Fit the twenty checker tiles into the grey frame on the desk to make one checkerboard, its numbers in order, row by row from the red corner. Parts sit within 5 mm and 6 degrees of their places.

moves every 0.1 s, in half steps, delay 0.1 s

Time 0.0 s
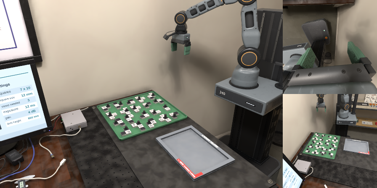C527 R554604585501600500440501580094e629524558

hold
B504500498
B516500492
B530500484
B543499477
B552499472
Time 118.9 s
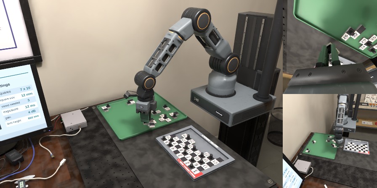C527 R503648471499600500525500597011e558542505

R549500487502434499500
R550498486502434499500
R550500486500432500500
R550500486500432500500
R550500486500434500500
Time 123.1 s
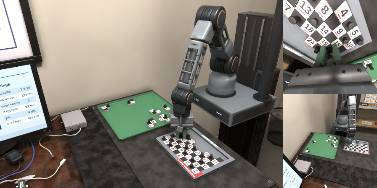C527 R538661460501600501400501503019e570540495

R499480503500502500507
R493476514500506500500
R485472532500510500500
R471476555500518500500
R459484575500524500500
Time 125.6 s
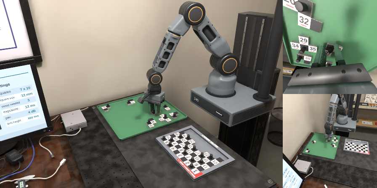C527 R512662515500600500416500554026e555539523

R500502500
hold
hold
hold
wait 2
R500488500
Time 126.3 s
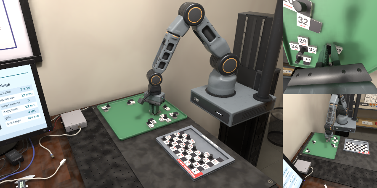C527 R512663515500600500416500554011e555539523

R500472500
R500458500
R502454499
R508458488
R517466473
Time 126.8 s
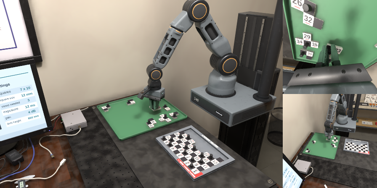C527 R512655515500600500416500555011e561535524

R529476454
R538484435
R549490419
R553494409
R556498406
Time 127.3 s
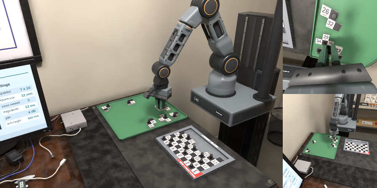C527 R520648500500600500416500554011e569531519

R558500405
R558500405499502498500
R558500405
R558500405
R558500405497500499500
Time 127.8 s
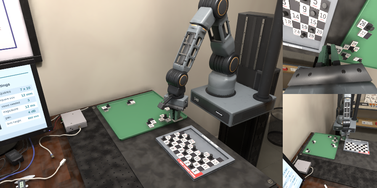C527 R536648474500600501417499555011e575531508

R558500405
R556500406
R553504409
R550508417
R540514434499502498500
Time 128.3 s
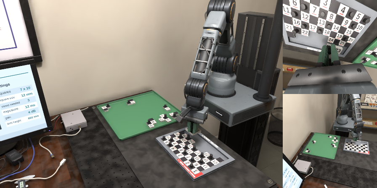C527 R552649446500600501417499555011e581536494

R530516451
R516520470
R507524486
R502532495498500501500
R500538500
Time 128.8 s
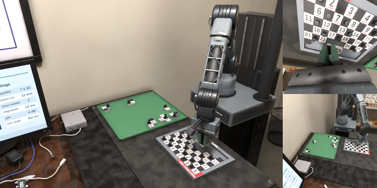C527 R557653437500600500417500556011e582540488

R500528500
R500512500
R500502500
hold
hold
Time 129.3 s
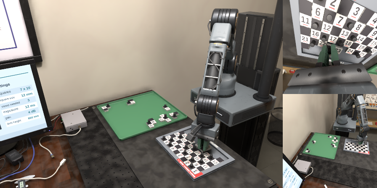C527 R557659436500600500417500556011e580543485

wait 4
R500502500
R500504500
R500510500
R500514500
R499512498
R498510496500500500515
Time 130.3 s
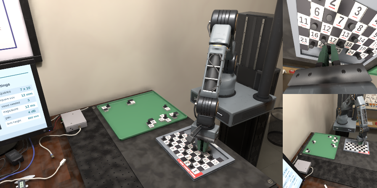C527 R557661436500600500417500556011e580544483

R499506498500500500508
hold
hold
hold
hold
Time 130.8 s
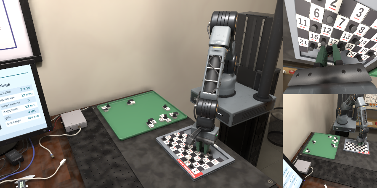C527 R557663436500600500417500556019e579545483

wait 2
R500486500
R500474500
R500472500
R499476503500502500508
R489476511500510500500
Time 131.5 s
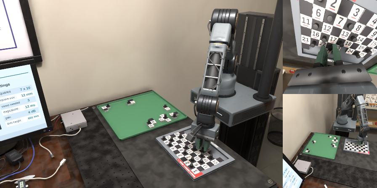C527 R557658436500600500417500556019e580542485

R474472521500520500500
R455476538500534500500
R437484552500544500500
R423490566500550500500
R414494574500550500500
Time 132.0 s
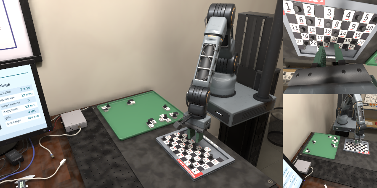C527 R548652444500600500433500574027e578538492

R409498578500550500500
R409500578500550500500
R409500578500550500500
R409500578501550502500
R409500578503550501500
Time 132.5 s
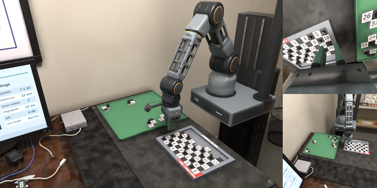C527 R525651466500600499475501597027e567537502

R409500578502550499500
R409500578500548500500
R408500577501550502500
R409500578501550502500
R409500578500550500500
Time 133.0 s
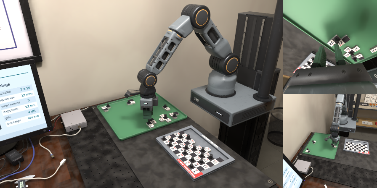C527 R500651487500600499522500597027e556541511

R409500578500550500500
R408500577503550501500
R408500577503548501500
R409500578500548500500
R411500578500550500500
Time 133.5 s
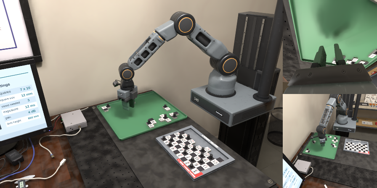C527 R476651509500600500565500576027e543550521

R412502575501550502500
R415506572501550502500
R423508566500548500500
R438512554500542500500
R453516539501536502500
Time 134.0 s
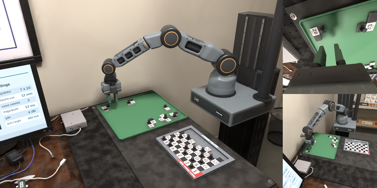C527 R453652530501600500592499538027e531568531

R473520520501522502500
R487522510501510502500
R494516502
R498510501
R499504498
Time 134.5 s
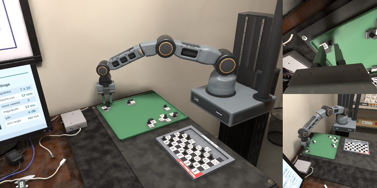C527 R447657536500600500598500520027e527579534

hold
hold
hold
hold
R501514502
R501526502500500500473
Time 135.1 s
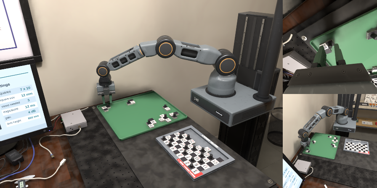C527 R447658536500600500598500521027e527579533

R498526501
R498518501
R500510500
hold
hold
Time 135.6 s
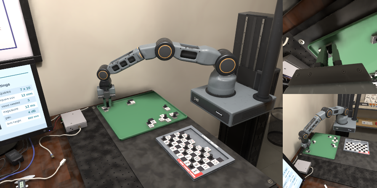C527 R446663536500600500598500521012e526582534

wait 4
R499502498
hold
hold
hold
R500488500
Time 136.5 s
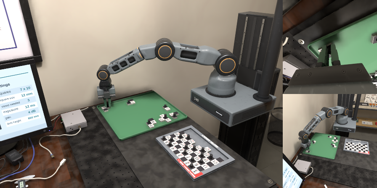C527 R446663536500600500598500521011e526582533

R502474499
R500458500
R502450499500498500500
R511454491500486500500
R526464479500472500500
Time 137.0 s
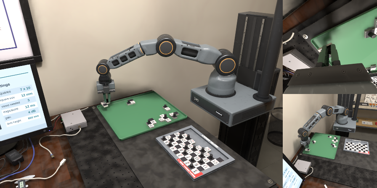C527 R447654536500600500597500523011e527577533

R545476462500452500500
R563484448500436500500
R581488434502430499500
R592494428501428497500
R594498425499428498500
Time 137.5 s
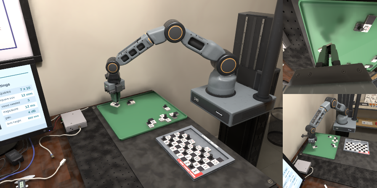C527 R463649522499600500572500569011e536559528

R593498425500430500500
R593500425500428500500
R594500423501428497500
R592500423501430497500
R594500425500428500500
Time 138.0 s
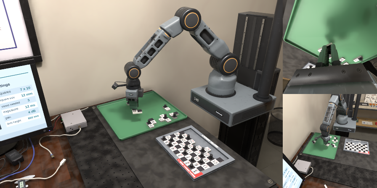C527 R491648498500600500505500600011e553542517

R594500425500428500500
R594500423499428498500
R592500423499430498500
R592500423500430500500
R596500422500428500500
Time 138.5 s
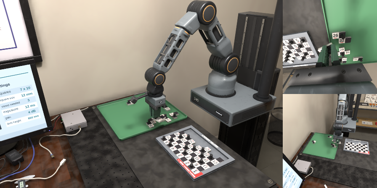C527 R514648479499600500446500584011e563537510

R594500423499428498500
R592500423499430498500
R592500423499430498500
R589504427500428500500
R580508432500430500500
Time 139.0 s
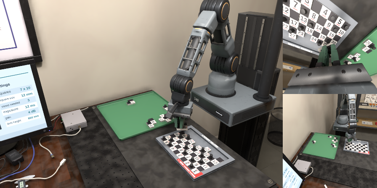C527 R539648458500600500405500531011e575534502

R562512446499438498500
R544514460499448498500
R527520476500468500500
R512526487500486500500
R504532494
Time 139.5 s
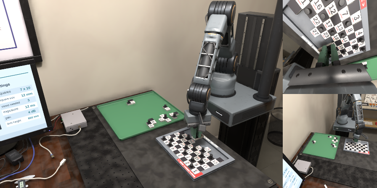C527 R552653447500600501401500486011e580536494

R501536497
R500526500
R498512501
R498504501
hold
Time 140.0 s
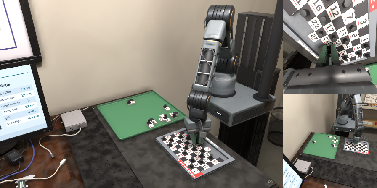C527 R552659447500600500401500485011e578540490

hold
hold
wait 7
R501500502499500498500
hold
R500506500497500499500
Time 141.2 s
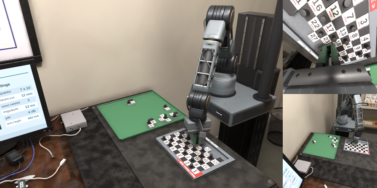C527 R552659447501600500401501485011e577540489

R500512500
R498514501500500500500
R498512501500500500514
R498506501500500500508
R500502500
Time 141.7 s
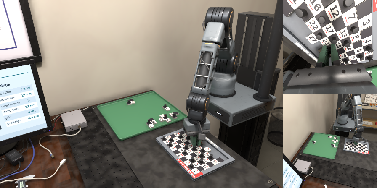C527 R552662447501600499401501485011e576541488

hold
hold
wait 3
R500486500
R500472500
R501474502
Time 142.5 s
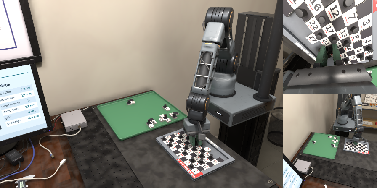C527 R552661447501600499401501485019e577541489

R499480503500500500507
R489478509500506500500
R476472521500512500500
R459476536502522499500
R444484549502528499500
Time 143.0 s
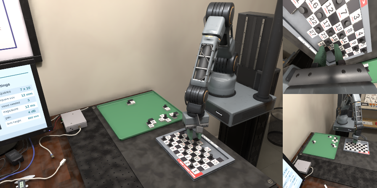C527 R549654449501600499401501489026e578537494

R430492561500530500500
R422494569501530502500
R417496571501530502500
R417500571501530502500
R417500573502530499500
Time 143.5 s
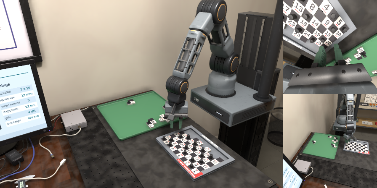C527 R531651466501600499401501517026e571535503

R418500570502530499500
R423504566501530502500
R430510561501530502500
R442512549501528502500
R457516537503522501500
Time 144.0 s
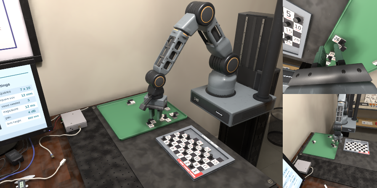C527 R510652485501600499410501544026e560538511

R474520521503514501500
R489522509
R497516503
R498510501
hold
